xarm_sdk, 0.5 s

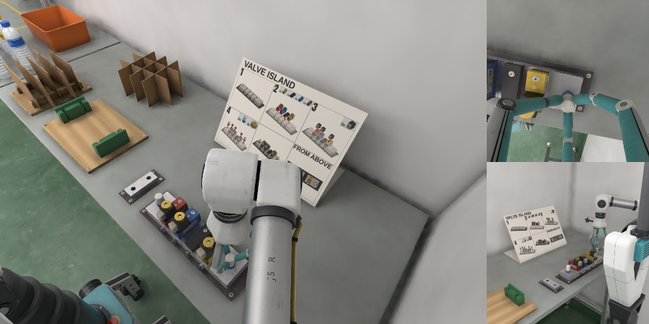R 393 -360 91, -1 0 -100, -31 -95 0, 17, tips 0 -14 199, 12 7 199, -14 8 199. Base. Camera 215 -532 696, 51 42 -75, 65 -76 2
arm.set_servo_cartesian([392.7, -360.2, 90.9, -179.9, 0.4, -17.9])
arm.set_gripper_position(82)
arm.move_thumb(0.0, -14.1, 199.0)
arm.move_index(12.1, 7.4, 199.3)
arm.move_middle(-14.1, 8.3, 198.8)
base.move(0.0, 0.0, 0.0)

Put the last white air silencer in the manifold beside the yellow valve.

arm.set_servo_cartesian([392.3, -359.3, 86.0, -180.3, 0.7, -17.9])
arm.set_gripper_position(8)
arm.move_thumb(0.0, -7.8, 197.0)
arm.move_index(2.0, 2.3, 195.4)
arm.move_middle(-4.0, 3.0, 195.0)
